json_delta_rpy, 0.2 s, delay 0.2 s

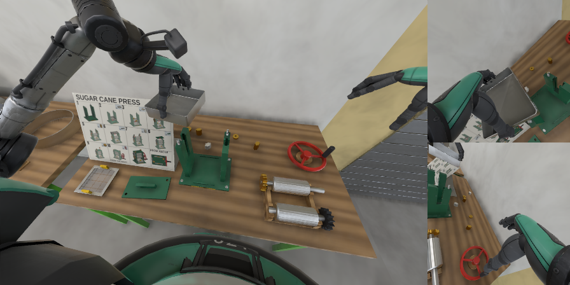R 465 -341 340, 11 21 -97, 71 67 23, 96, tips 15 -12 123, 21 106 124, 4 106 125, -13 107 122, -28 104 102. L 421 178 338, 0 1 -100, -99 17 0, 96, tips 15 20 118, 21 -116 117, 4 -116 120, -12 -116 117, -28 -109 99. Base. Head 10 48. Camera 97 12 573, 63 12 -77, 17 -98 -1

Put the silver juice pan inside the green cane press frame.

{}
